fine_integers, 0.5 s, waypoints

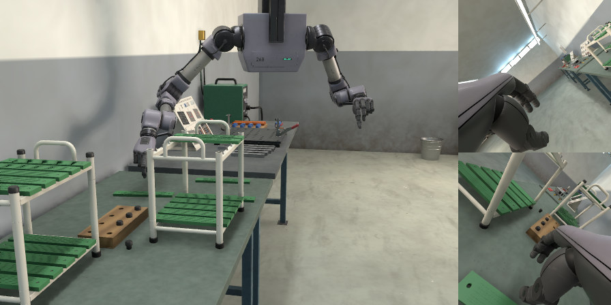R 437 -551 101, 8 -5 -100, 99 -14 8, 50, tips 15 14 125, 23 80 126, 5 80 125, -11 40 66, -27 37 60. L 393 284 272, 62 -12 -78, -74 24 -63, 43, tips 15 -18 124, 23 -76 126, 5 -75 126, -11 -40 66, -27 -38 60. Base. Camera 2190 -466 556, -97 12 -21, 12 99 0
43746,-55120,10119,23074,19991,383,5028,1491,1437,12454,2344,7960,12570,500,7970,12518,-1132,4020,6584,-2702,3750,5956,39282,28374,27209,-15593,20779,-6799,4281,1477,-1783,12421,2309,-7588,12556,500,-7539,12565,-1128,-3972,6582,-2703,-3755,5955,0,0,0

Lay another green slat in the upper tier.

39182,-57776,4919,24199,19853,78,5026,1506,1299,12380,2351,7942,12569,500,8017,12568,-1154,4028,6574,-2707,3739,5882,39283,28331,27207,-15595,20764,-6787,4262,1484,-1761,12422,2343,-7590,12555,500,-7545,12561,-1157,-4037,6524,-2721,-3764,5898,17,9,0
